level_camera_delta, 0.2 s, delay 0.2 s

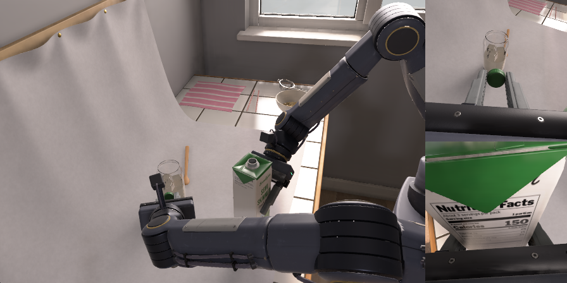R 59 619 598, -53 53 -66, -78 0 62, 67. L -135 579 581, -13 43 89, 99 0 14, 26. Camera 769, -3 58 81, 100 5 0

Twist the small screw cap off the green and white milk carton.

R501498500500500500488 L501500501500500500487
